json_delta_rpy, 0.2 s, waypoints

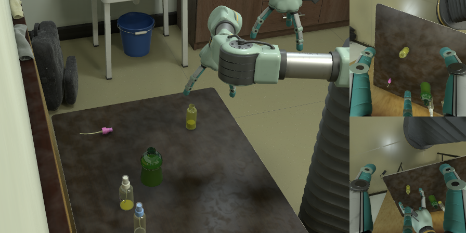R 390 -22 350, 0 0 -100, 0 100 0, 142, tips 0 -82 147, 71 41 147, -71 41 147. L 555 117 203, 20 -9 -98, -98 -6 -19, 142, tips 0 82 146, 71 -41 147, -71 -41 146. Camera 43 1376 1146, 35 -70 -62, -89 -46 2

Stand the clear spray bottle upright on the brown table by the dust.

{"done": true}
